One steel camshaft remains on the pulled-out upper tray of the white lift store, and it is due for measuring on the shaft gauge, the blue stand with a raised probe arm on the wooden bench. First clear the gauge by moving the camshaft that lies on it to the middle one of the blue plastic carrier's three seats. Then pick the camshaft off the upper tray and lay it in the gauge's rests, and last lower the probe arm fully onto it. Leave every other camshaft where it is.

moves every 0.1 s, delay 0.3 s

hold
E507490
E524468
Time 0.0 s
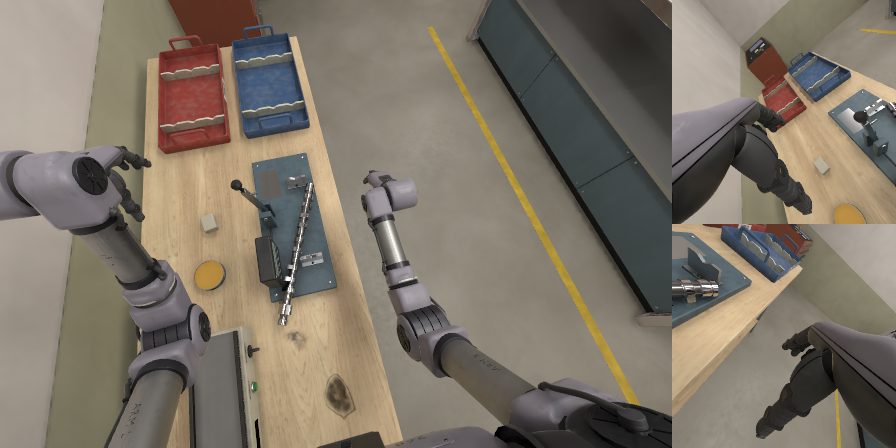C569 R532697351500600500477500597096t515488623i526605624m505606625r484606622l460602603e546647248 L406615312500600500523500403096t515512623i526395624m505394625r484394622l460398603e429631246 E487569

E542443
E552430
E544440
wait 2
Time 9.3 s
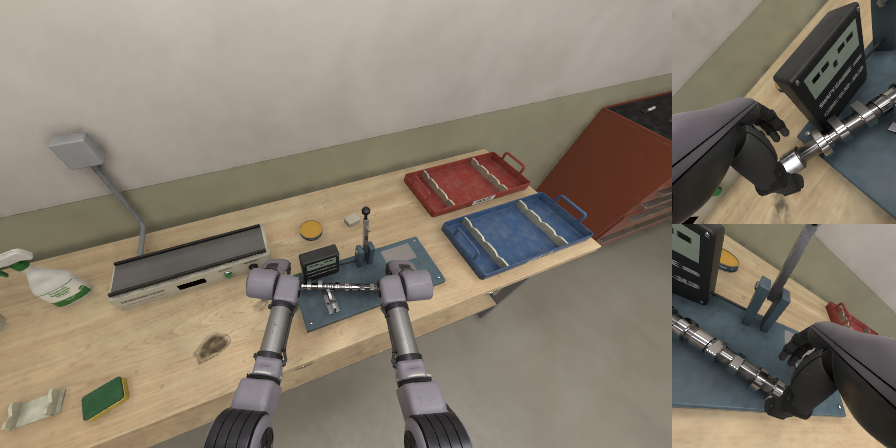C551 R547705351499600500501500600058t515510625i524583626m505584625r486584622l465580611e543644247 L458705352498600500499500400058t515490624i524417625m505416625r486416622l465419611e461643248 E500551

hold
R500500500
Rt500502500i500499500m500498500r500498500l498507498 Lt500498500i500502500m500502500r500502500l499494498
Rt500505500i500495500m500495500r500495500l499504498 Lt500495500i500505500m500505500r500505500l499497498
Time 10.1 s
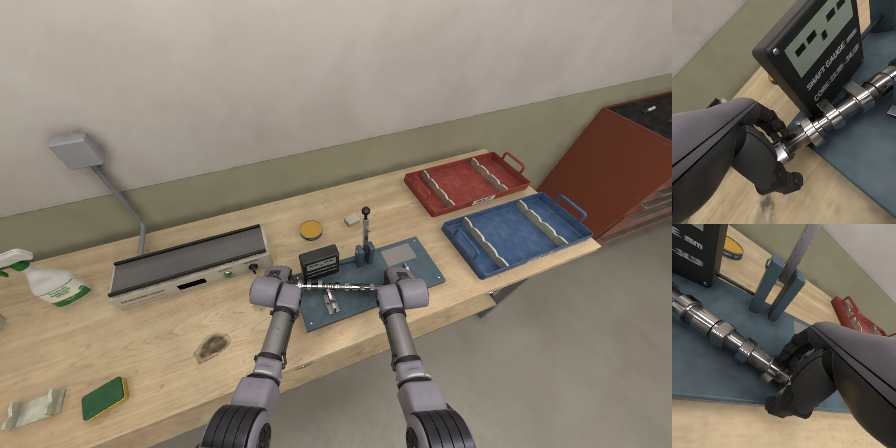C551 R547713350499600500501500600052t515513625i524580626m505580625r486580622l465581611e544644248 L458713351498600500499500400052t515487624i523420625m505420625r486419622l465418611e460642249 E500551

Rt500504500i499494500m500495500r500495500l500498499 Lt500496500i500505500m500505500r500505500l501505500
Rt500504500i499494500m500495500r500495500l501495500 Lt500496500i500501500m500505500r500505500l501506500
Rt500504500i499494500m500495500r500495500l501494500 Lt500496500m500500499r500505500l501506500
Rt500505500i499494500m500495500r500495500l501494500 Lt500496500i500499500m500499500r500505500l501505500
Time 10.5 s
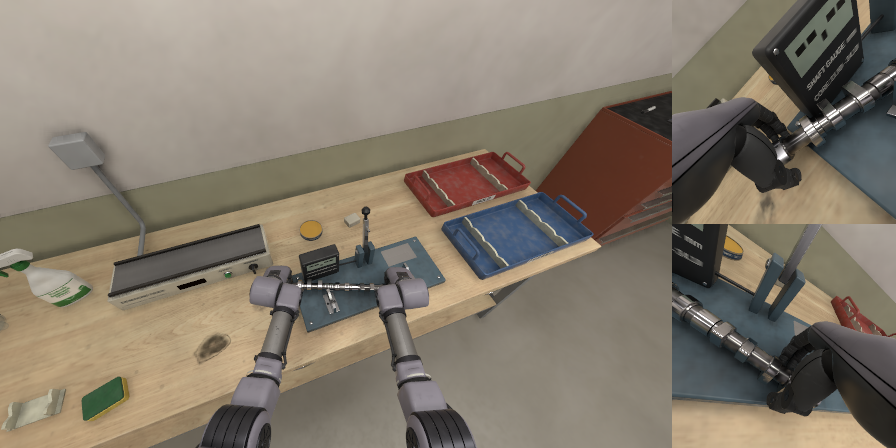C551 R547713350499600500501500600041t515518625i523574626m505574625r487574622l464583609e544644248 L458713351498600500499500400041t515482624i523426626m505425626r487425622l465419609e460642249 E500551

Rt500505500i499494500m500499500r500495500l501494500 Lt500496500r500505500l501506500
Rt500505500i499494500r501494500l501494500 Lt500496500r500505500l501505500
Rt500505500i500498500r500500499l501495500 Lt500496500r500501500l501505500
Rt500505499i500499499r500501499l501495500 L500501499t500496500l501505500
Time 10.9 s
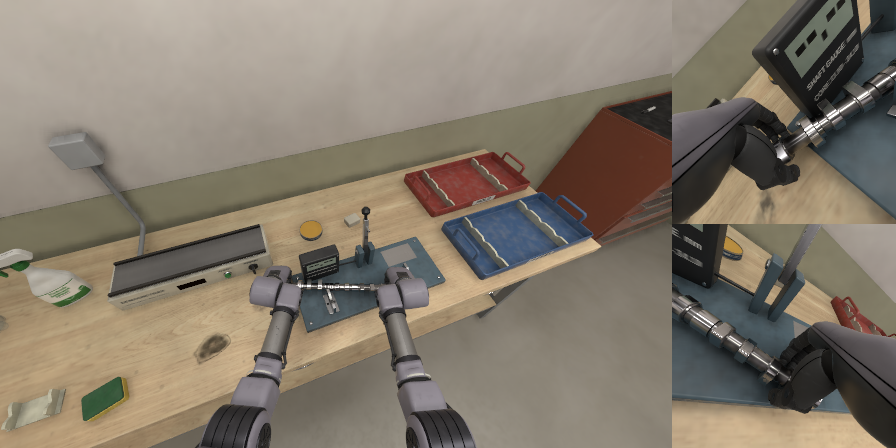C551 R547713350499600500501500600029t515524625i522566626m505570626r487568622l466575609e544644248 L458713351498600500499500400037t515477625i523425626m505425626r487432622l466426609e460642249 E500551

Rt500505500l501495500 Lt500495500l501505500
Rt499505500l501495500 Lt500494498i500504499m500503499r500500499l500501500
Rl501495500 Lt501482494i499511498m500506498
Rt499501500i500499500r500501500l500501500 Lt503470488i499517496m500509497r500502499l500502500
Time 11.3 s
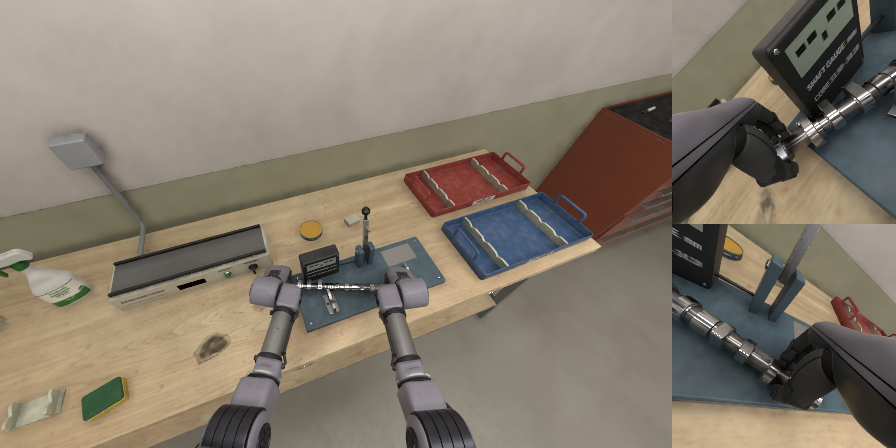C551 R547713350499600500501500600023t516530624i522565626m505570626r487568621l468568609e544644248 L458713351498600500499500400032t515473625i523425626m505425626r487432622l467431609e460642249 E500551

Rt500513496i499492498m500495499r500499500l500499500 Lt503469486i499518495m500510497r500505499
Rt502526489i499486495m500492497r500497499 Lt504471488i499514496m500510497r500506499
Rt503533484i498480493m500489496r500495499l500497500 Lm500510497
Rt503531485 Lr500506499
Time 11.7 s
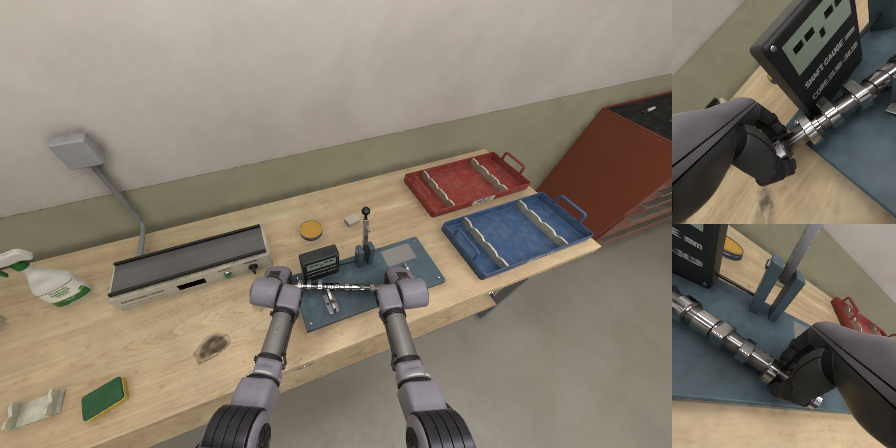C551 R547713350499600500500500600022t516531625i522566626m505570626r487568621l468567609e544644248 L458713351498600500499500400023t515467623i522431625m505428625r487432621l467429609e460642249 E500551

R501499501500501501500m500489496l500496499 Lt504475489
Rr500496499 Lm500507498
hold
R501498501 L498495502
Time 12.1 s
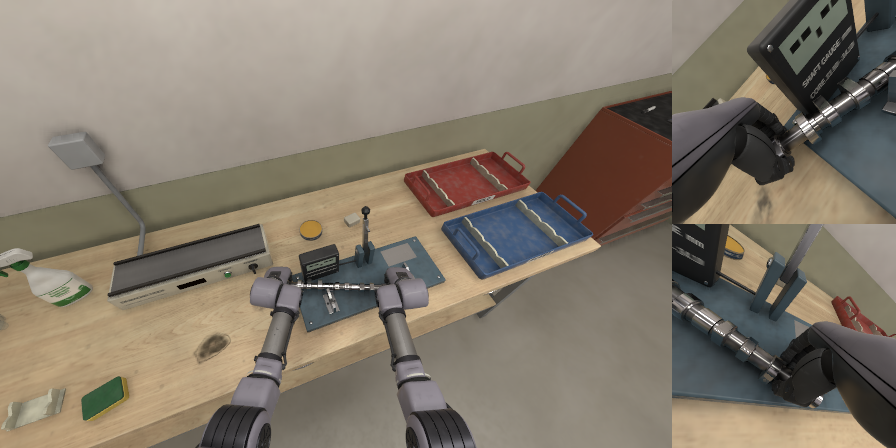C551 R547713350499600500500500600017t516535624i522564625m505569625r487567621l468568610e544644248 L458714351498600500498500400017t514464622i522434624m505431624r488435621l467428610e460642249 E500551

R501493501 L498490502
R501486501 L498483503
R501478503 L498475504t506475490i499514497m500508498r500506498l501506499
R501471505 L498470504
R501466503 L499465502
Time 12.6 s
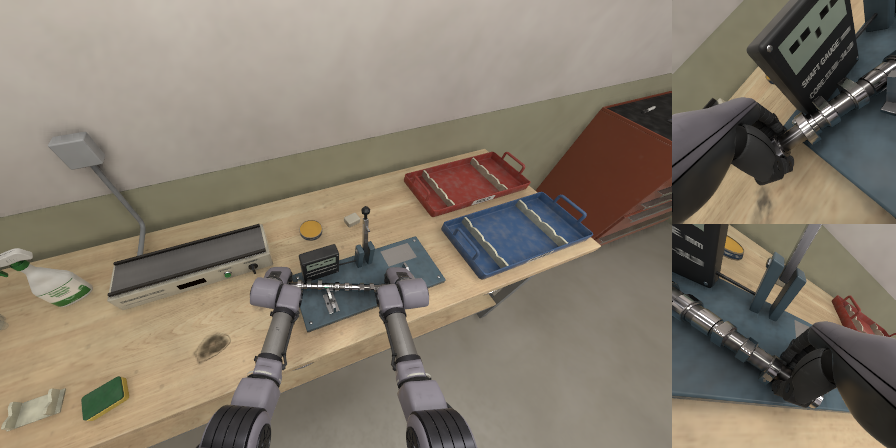C551 R547713349498600499500501600017t516535624i522564625m505569625r487567621l468567609e544644248 L458713350498600500498500400016t514464622i522433624m505432625r488435621l467428610e460642249 E500551

R501462502 L499461501
R501453502 L499458501
R501449503 L499452502
R500451506501500499500 L498453505
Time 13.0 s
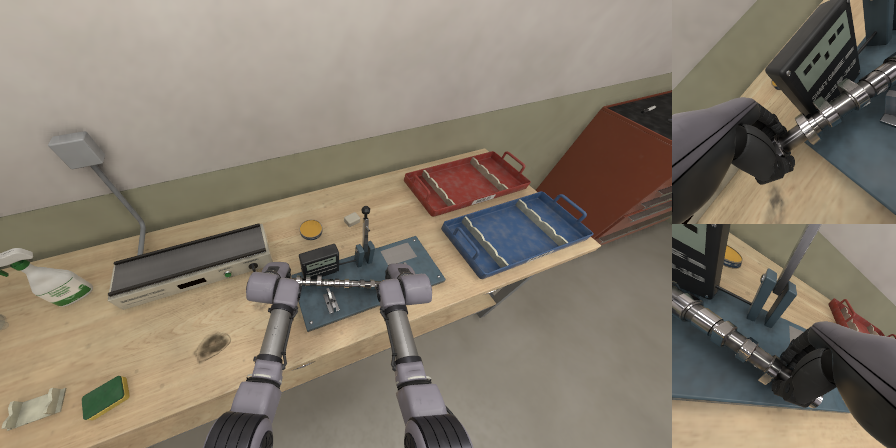C551 R547705349498600499501501600017t516535624i522564625m505569625r487567621l468567609e543645246 L458704350498600500498500400016t515464623i522433625m505433625r488436621l467429609e462644247 E500551

R499455509 L497457507
R497462512501499499500 L495468508500498499500
R497470512501499499500 L495476509
R498481509
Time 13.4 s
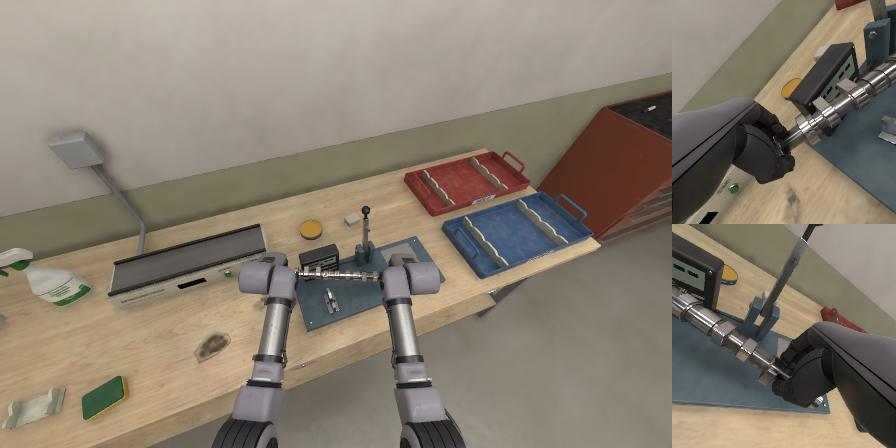C551 R547688349499600499500501600017t515534624i522564625m505569625r487567621l468567609e541645245 L458688349499600500498500400015t515464623i522434625m505433625r488436621l467429609e464644245 E500551

hold
L499494503
hold
L499495503
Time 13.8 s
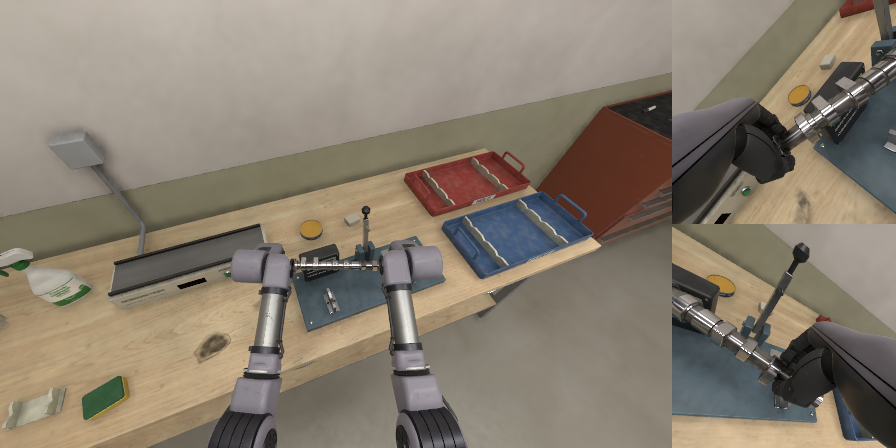C551 R545678352500600499499501600017t515534624i522564625m505569625r487567621l468567609e540642249 L457680351500600500498500400015t515464623i522434625m505433625r488436621l467429609e463643248 E500551

B500495501
B501487503
B501476505
B501466508
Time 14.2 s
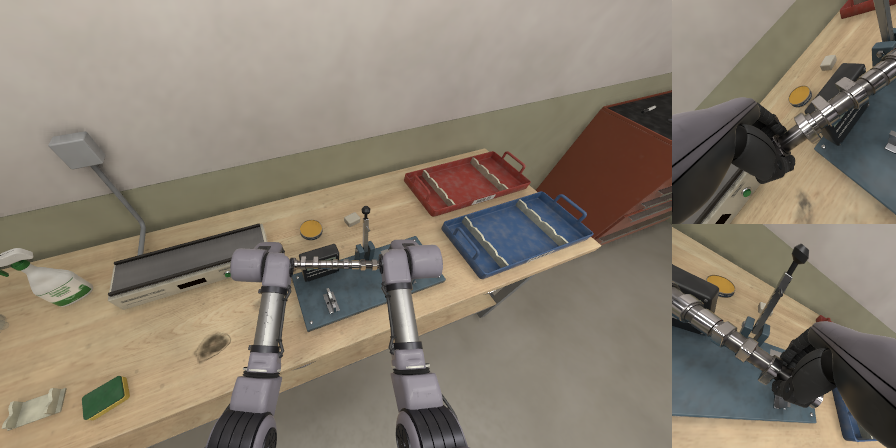C551 R545678352500600499499501600017t515534624i522564625m505569625r487567621l468567609e540642250 L457680351500600500498500400015t515464623i522434625m505433625r488436621l467429609e463642248 E500551

B501456510
Rt504530486r500495499l500498500 B502449512
B502442513
B503436514
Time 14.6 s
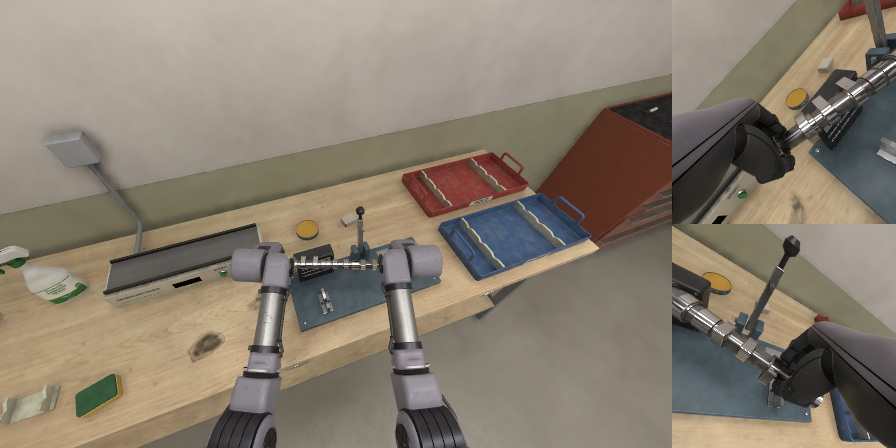C551 R545678352500600499499501600017t515534624i522564625m505569625r487567621l468567609e540642250 L457680351500600500498500400015t515464623i522434625m505433625r488436621l467429609e463642248 E500551

B503432515
B503430516
B503429517
Lt504476490i499513496m500506497l501506500 B503429516
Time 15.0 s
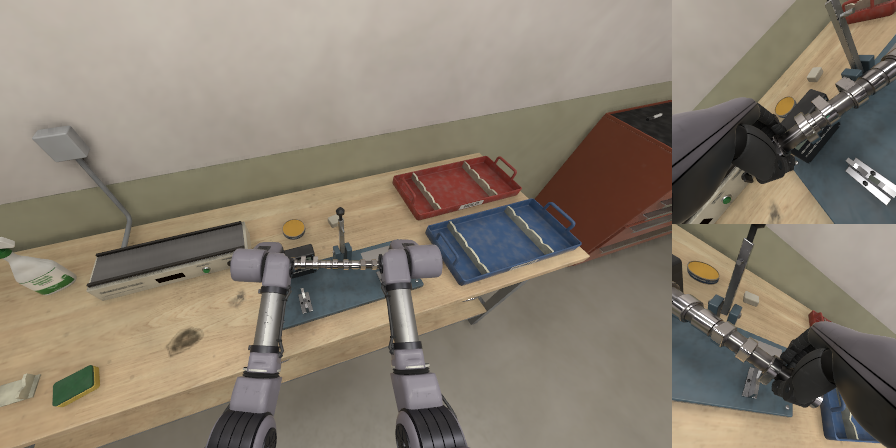C551 R545678352500600499499501600017t516534624i522564625m505569625r487566621l468567609e540642250 L457680351500600500498500400015t515464623i522434625m505433625r488436621l467429609e463642248 E500551

B503430516
B503435515
B502439514
B502446512
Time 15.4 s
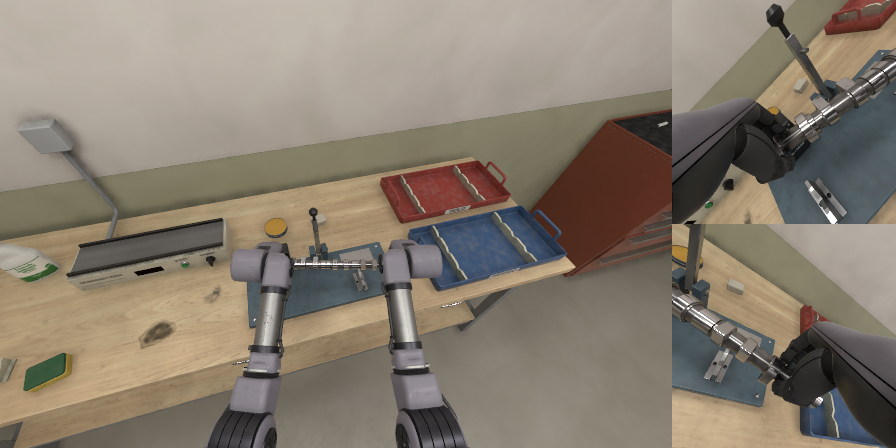C551 R545678352500600499499501600017t516534624i522564625m505569625r487566621l468567609e540642250 L457680351500600500498500400015t515464623i522434625m505433625r488436621l467430609e463642248 E500551

B502452511
R500495502 B502460509
B501470507
B500480505
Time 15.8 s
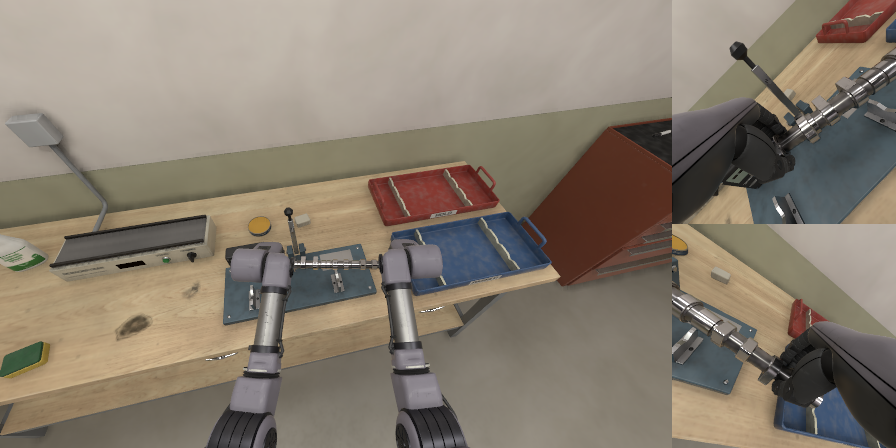C551 R545678352500600499499501600017t516534624i522564625m505569625r487566621l468567609e540642250 L457680351500600500498500400015t515464623i522434624m505433625r488436621l467430609e463642248 E500551

B500490503
B501495501
B503492500
B505483500
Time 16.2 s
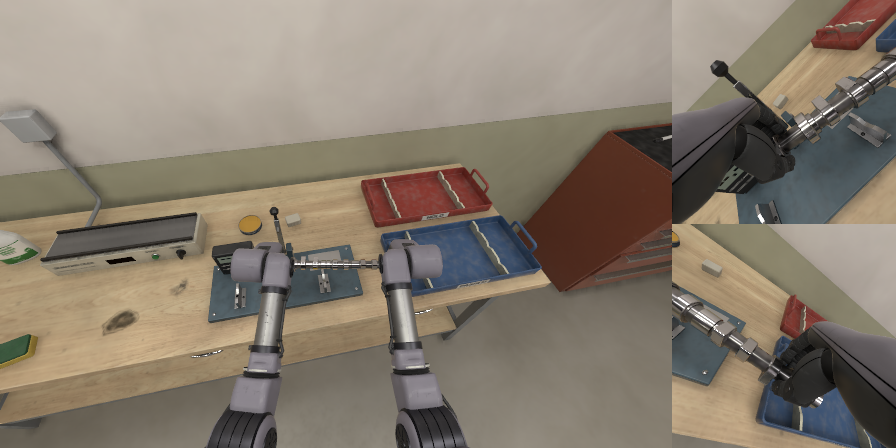C551 R545678352500600499499501600017t516534624i522564625m505569625r487566621l468567609e539642250 L457680351500600500498500400015t515464623i522434624m505433625r488436621l467430609e463642248 E500551

B507474500
B509466501
B511459501
B513453502
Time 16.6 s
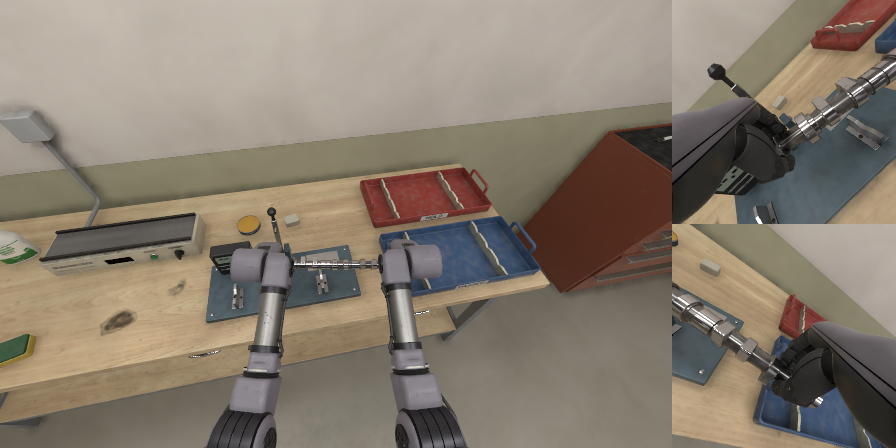C551 R545678352500600499499501600017t516534624i522564625m505569625r487566621l468567609e540642250 L456680351500600500498500400015t515464623i522435624m505433625r488436621l467430609e463642248 E500551

Rt505529487r500495498l500497500 Lt504477490r500504499l502506499 B514447502
B516441502
B517436502
B518434502
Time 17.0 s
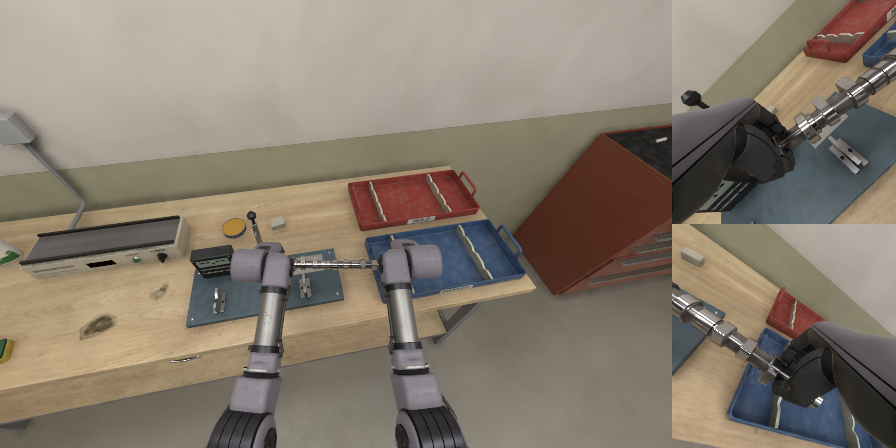C551 R545678352500600499499501600017t516534624i522564625m505569625r487566621l468567609e540642250 L457680351500600500498500400015t515464623i522435624m505433625r488436621l467430609e463642248 E500551

B519432502
B520429503
B519430502
B519430502
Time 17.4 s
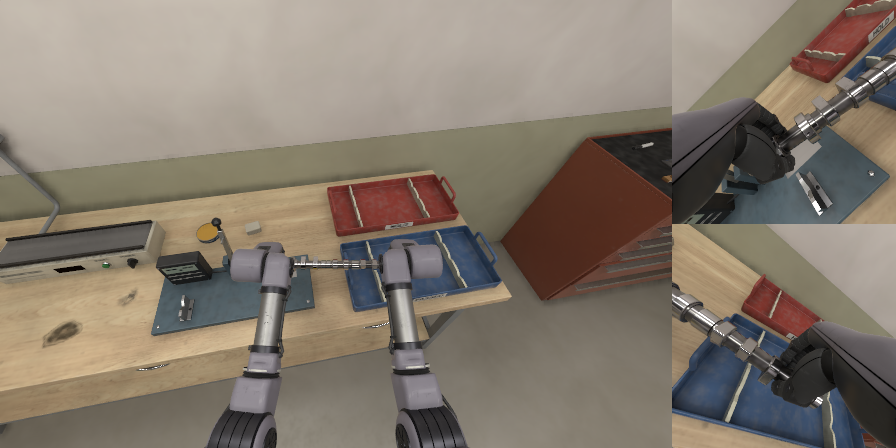C551 R545678352500600499499501600017t516534624i522564625m505569625r488566621l468567609e540642250 L457680351500600500498500400015t515464623i522435624m505434625r488437621l467430609e463642248 E500551

B519432502
B519432503
B518436502
B516442502
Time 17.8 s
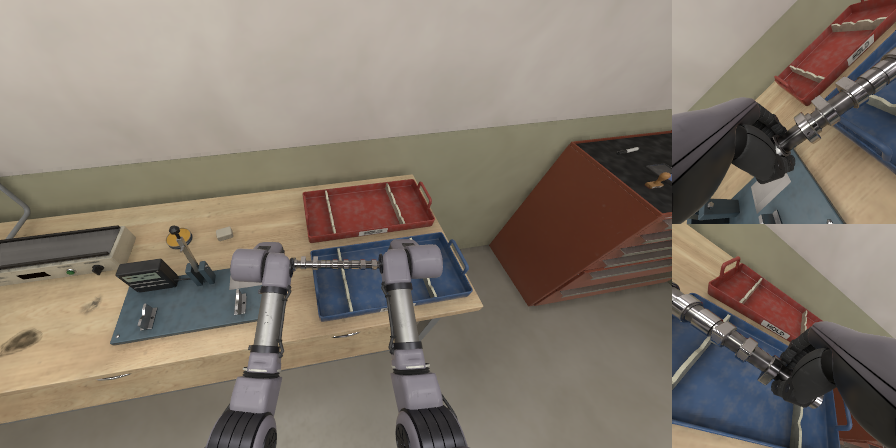C551 R545678352500600499498501600017t516534624i522564625m505569625r488566621l468567609e540642250 L457680351500600500498500400015t515464623i522435624m505434625r488436621l467430609e463642248 E500551

Lt504478491r500504499l502506499 B515446502
B513452502
B511459501
B509466501
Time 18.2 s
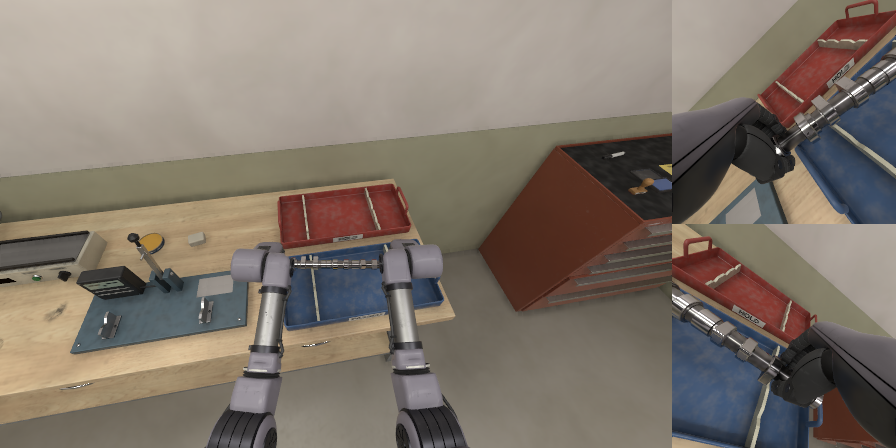C551 R545678352500600499498501600017t516534624i522564625m505569625r488566621l468567609e540642250 L457680351500600500498500400015t515464623i522435624m505434625r488436621l467430609e463642248 E500551

B507474501
B505482501
B503490500
hold
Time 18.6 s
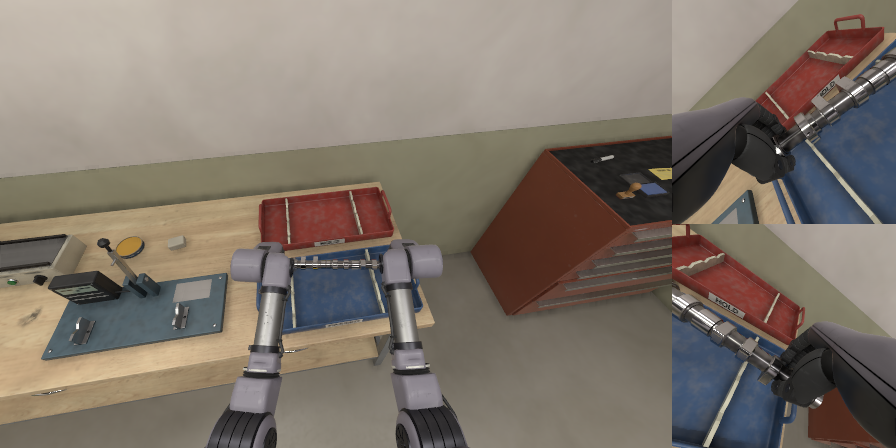C551 R545678352500600499498501600017t516534624i522564625m505569625r488566621l468567609e539642250 L457680351500600500498500400015t516464623i522435624m505434625r488437621l467430609e463642248 E500551

hold
hold
R496506506500497500500 L496507497500497500500
R493518510500494500500 L493520492500494500500
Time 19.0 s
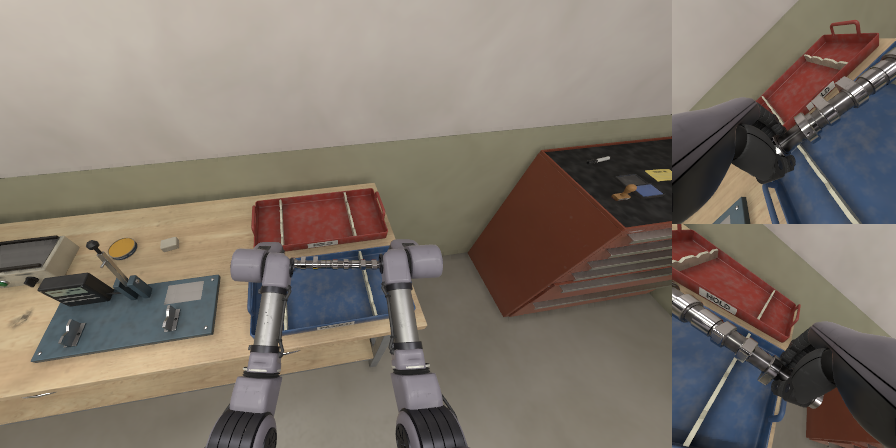C551 R545678352500600499498501600017t516534624i522564625m505569625r488566621l468567609e540642250 L457680351500600500498500400015t516464623i522435624m505434625r488437621l467430609e463642248 E500551

R487532514500492500500 L489535485500490500500t503477491m500507497r500504499l502506499
R484539516501491500500 L488541484500488500500
R486540515501492500500 L490541488500490500500
R490538512501495500500 L493537494501493500500
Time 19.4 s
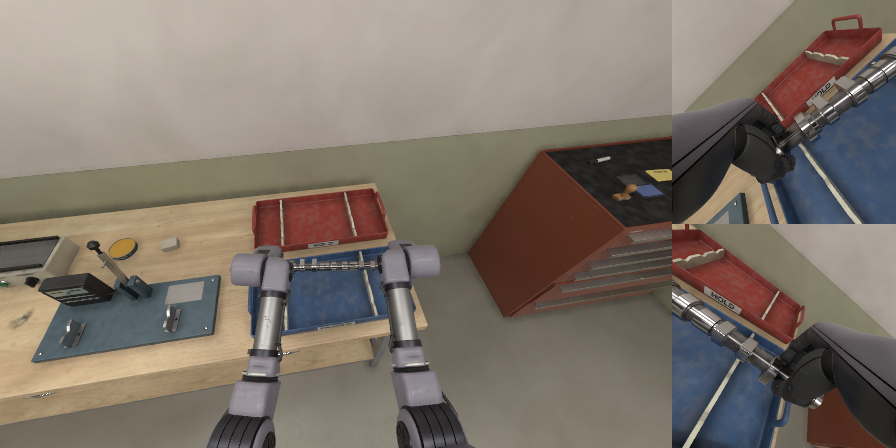C551 R544682354500600499494501600017t516534624i522564625m505569625r488566621l468567609e540641251 L455684349500600500501500400015t516464623i522435624m505434625r488437621l467430609e462644246 E500551

R495531508 L496531499501496500500
R497525505 L498527500
R499517503 L499518502
R500510502501500501500 L500511502
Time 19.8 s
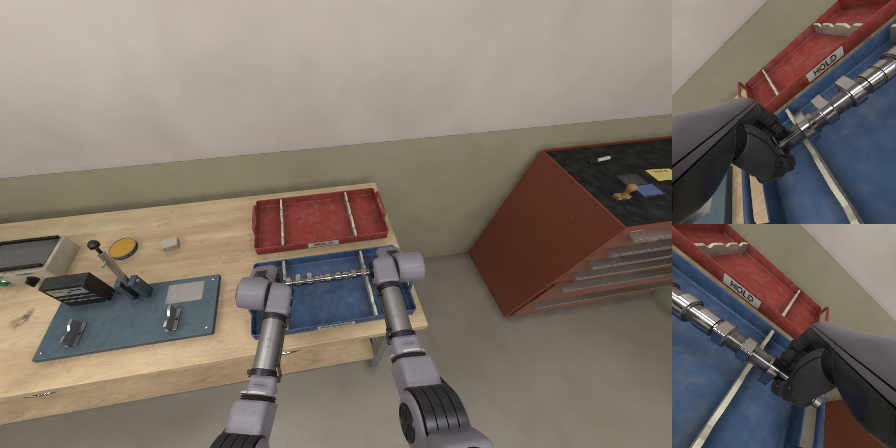C551 R539700359501600498482502598017t516534624i522563625m505569625r488566621l468567609e541636258 L451702344500600500513500401014t516464623i522435624m505434624r488437621l467431609e460648240 E500551

R500507503 L500507503
R500507503 L500506503
L499502503
R500499502t503530487i499483493m500492498r500498500l500497500 Lt502477491i500512497m500506498r499503500l502506499
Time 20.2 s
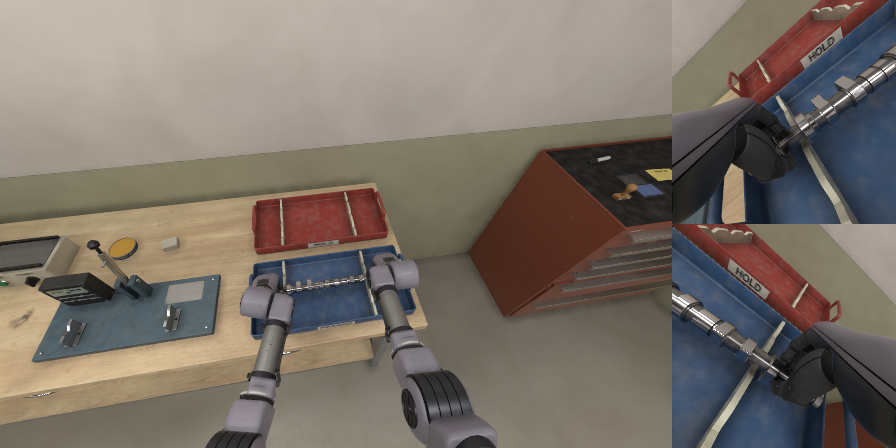C551 R538710359501600499481501598017t516534624i522563625m505568625r488566621l468567609e542633261 L451713343500600500513500401014t516464623i522435624m505434624r488437621l467431609e459648241 E500551

hold
R500499501500501500500
hold
hold
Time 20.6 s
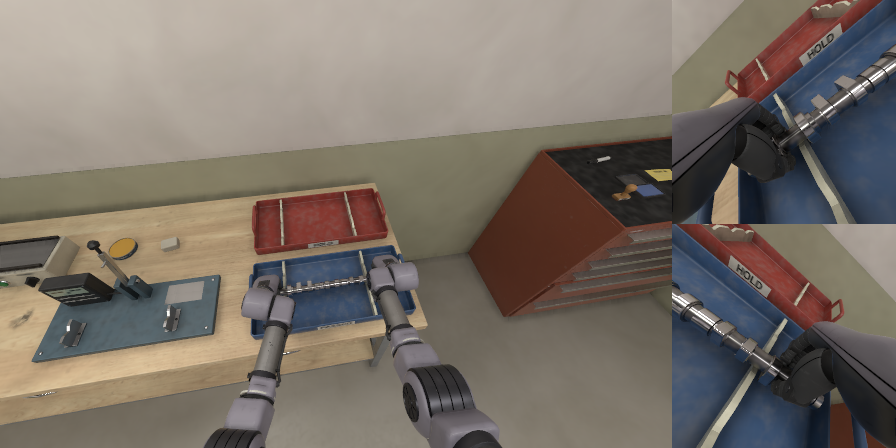C551 R538712360501600499481501598016t516534624i522562625m505567625r488565621l468566609e543631263 L451715344500600501513501401013t516464623i522436624m505435624r488438620l467431609e458647241 E500551

R500496502500500500500m500492497r500497499l500496499 L500496502500500500500
hold
R500496502 L500496502
hold
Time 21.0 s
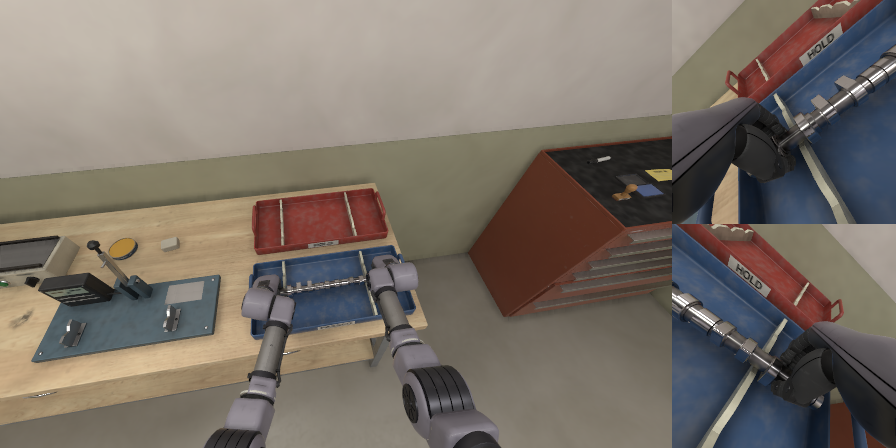C551 R538712360501600499481501598016t516534624i522562625m505567625r488565621l468566609e542631263 L451715344500600501513501401013t516464623i522436624m505436624r488439621l467432609e459647241 E500551

R500495502500500500500 L500496502500500500500
hold
hold
Li500512496m500505498r499504499l502505500
Rt502529487l500498500 Lt502478491i500511497r499503499l502504500
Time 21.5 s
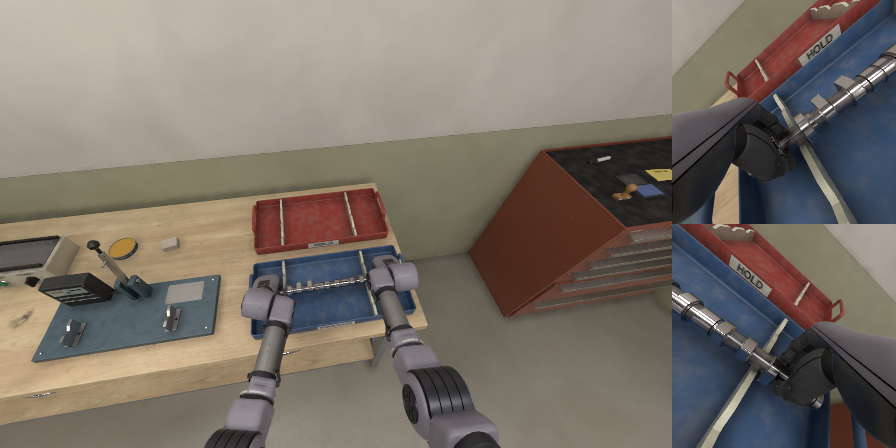C551 R538712359501600499481501598016t516534624i522562625m505567625r488565621l468566609e542631263 L451714344500600501512501401013t516464623i522436624m505435624r488438621l467432609e458647241 E500551

R500500503t501514496i499492498m500496499r500499500l500499500 L500499502t501489497i500505499m500502499r500502500l501503500
Rt501500500i500501500m500500501r500501500l500499500 Lt500501500i500500501m500500499r500500501l500500499
Rt500499500m500501500l500501500 Li500499500m500499500r500499500
Lm500499500r500498500l500499500
R500500500t500502499i500501500m500502499r500501500l500502500 Lt500499499i500501499m500499500r500497500l500498500
Rt500502499i500502500m500502500r500502500l500502500 Lt500500499i500500499m500498500r500496500l500498500
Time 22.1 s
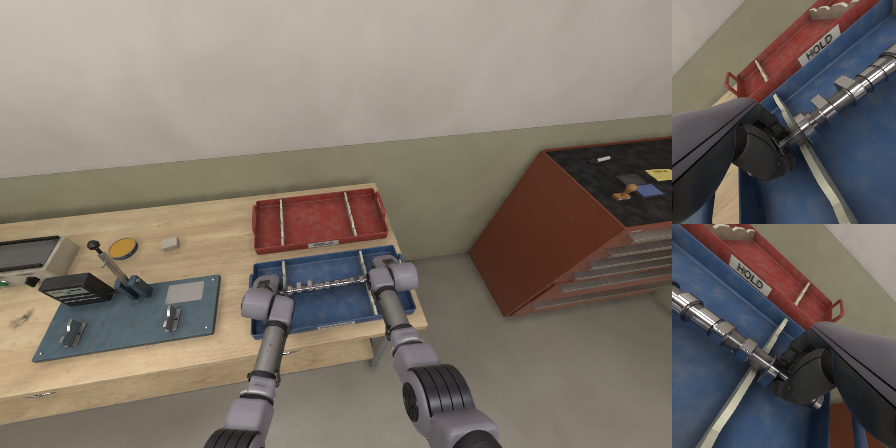C551 R538712360502600499481501598018t516532625i522562625m505567626r488565621l468566609e542631263 L451715344499600501512501401016t516465624i522434625m505435624r488439621l467432609e458647241 E500551

Rt500498499i501506500m500505500r499506500l499505500 Lt499505500i500496500m500495500r499493500l499495500
Rt499492499i501509500m500508500r499509501l498508500 Lt499514500i501491500m500491500r499486501l499493501
Rt499487499i501511500m500510500r499511501l498510500 Lt499519501i501487501m500490501r499488501l498491501
Rt498486499r499508500l498508500 Lt500512501i501493501m500494501r499490500l499495500
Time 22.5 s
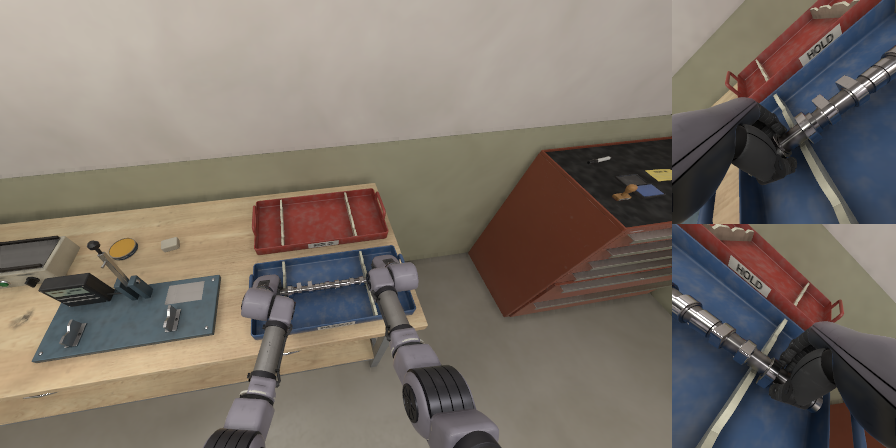C551 R538712360501600499481501598024t516528625i522564625m505569625r487566621l468567609e542631263 L451715344499600501513501401020t516467623i522432625m505433625r488437621l467430608e458647241 E500551

Rm500503500l499504500 Lt500504500i500499500m500498500r500497500
Rt500499500m500499500r500501500l500500501 Lt500499500l500501500
R500495500500501500500t500503501r500498500l500499500 L499494500500499500500t500499500i500502500r500501500
R500486500500501501500m500498500 L499486500499498499500l500501500
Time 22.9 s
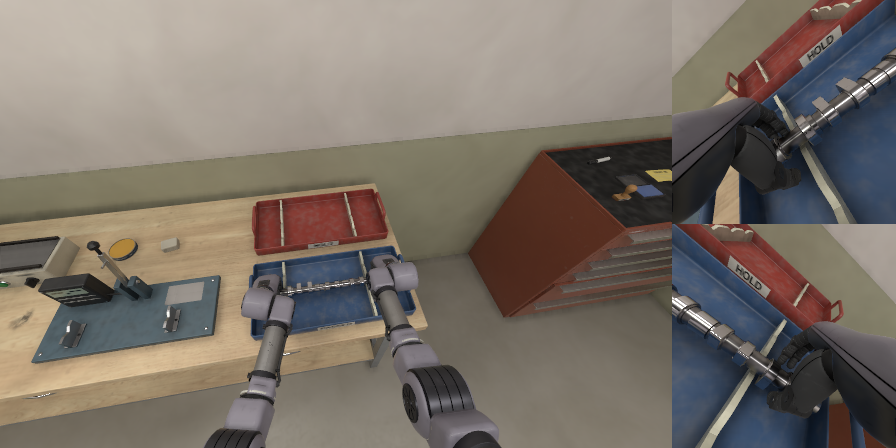C551 R538711360501600499481501598047t515516624i523576625m505580625r486578622l465578609e542631263 L451714344500600501513501401048t515484624i523420626m505423625r486422622l465420609e459647241 E500551

R500477500 L500476500l500501500
R500470500t500499500i500502500m500501500r500501500l500501500 L500469500t500501500m500499500
R501465500t500496500i500505500m500504500r500505500l499504500 L500464500t500504500i500496500m500496500r500496500l499496500
R502461499t500495500i501506500m500505500r499506500 L500460501t500506500i501494500m500494500r499494500
